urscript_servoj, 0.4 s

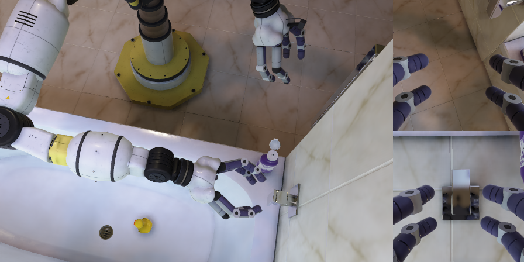R joints 71 60 -78 100 -119 16 107, 949 -332 613, 76 53 -38, -57 82 0, 75, tips 30 -50 235, 29 51 234, -29 51 235, -29 -51 234. L joints 112 21 -98 113 -107 91 17, 715 77 710, 51 13 -85, 25 -97 0, 96, tips 29 61 235, 29 -60 235, -29 -60 235, -29 61 235. Torso joints 297. Camera 963 -603 1647, -28 26 -92, 69 73 0
servoj([1.2396, 1.0419, -1.3617, 1.7367, -2.0785, 0.2797, 1.8656]) # right
rq_move(160) # right
set_thumb([0.030, -0.050, 0.235]) # right
set_index([0.029, 0.051, 0.234]) # right
set_middle([-0.029, 0.051, 0.235]) # right
set_ring([-0.029, -0.051, 0.234]) # right
servoj([1.9525, 0.3612, -1.7086, 1.9781, -1.8638, 1.5902, 0.2998]) # left
rq_move(134) # left
set_thumb([0.029, 0.061, 0.235]) # left
set_index([0.029, -0.060, 0.235]) # left
set_middle([-0.029, -0.060, 0.235]) # left
set_ring([-0.029, 0.061, 0.235]) # left
set_torso([0.297])

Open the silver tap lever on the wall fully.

servoj([1.2293, 0.9096, -1.3594, 1.6037, -2.1018, 0.2747, 1.8554]) # right
rq_move(183) # right
set_thumb([0.030, -0.039, 0.235]) # right
set_index([0.029, 0.042, 0.234]) # right
set_middle([-0.029, 0.042, 0.235]) # right
set_ring([-0.029, -0.043, 0.234]) # right
servoj([1.9500, 0.3604, -1.7105, 1.9787, -1.8661, 1.5889, 0.3016]) # left
rq_move(133) # left
set_index([0.029, -0.061, 0.235]) # left
set_middle([-0.029, -0.061, 0.235]) # left
set_ring([-0.029, 0.060, 0.235]) # left
set_torso([0.299])
